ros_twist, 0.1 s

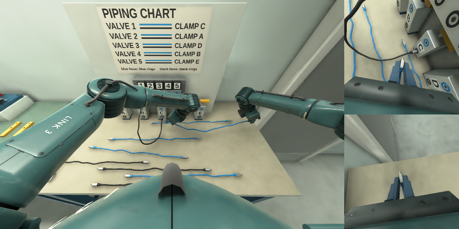R 537 -438 95, 6 -56 -83, -100 -8 -2, 11. L 535 23 98, 29 50 -82, 87 -50 0, 11. Base. Head 0 45. Camera 110 0 567, 71 0 -71, 0 -100 0

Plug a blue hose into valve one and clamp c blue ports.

right_twist: {linear: {x: -0.001, y: 0.003, z: 0.009}, angular: {x: 0.00, y: 0.00, z: 0.00}}
right_gripper: {position: 0.000}
left_twist: {linear: {x: -0.001, y: -0.003, z: 0.006}, angular: {x: 0.00, y: 0.00, z: 0.00}}
left_gripper: {position: 0.000}
cmd_vel: {linear: {x: 0.000, y: 0.000}, angular: {z: 0.00}}
head: {pan: 0.00, tilt: 0.00}
